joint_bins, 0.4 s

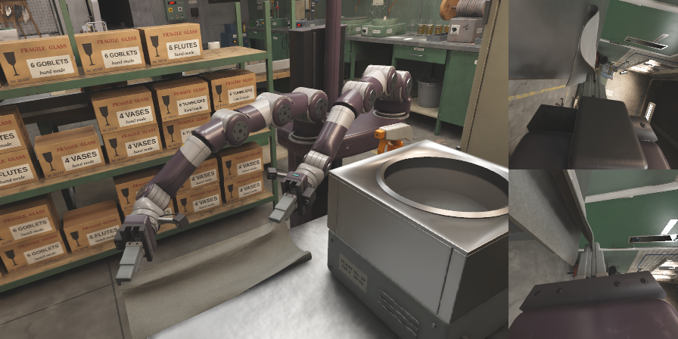R joints 75 81 -2 41 -75 -49 144, 398 -845 894, 87 -46 -18, 18 -3 98, 2. L joints -66 71 12 41 15 -25 78, 397 -512 900, 50 -85 -18, 9 -15 98, 3. Torso joints 605. Camera 968 -829 1351, -81 38 -44, 46 89 -7

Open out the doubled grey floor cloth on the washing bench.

132 130 131 129 133 124 123 8 123 132 129 129 141 120 118 9 128
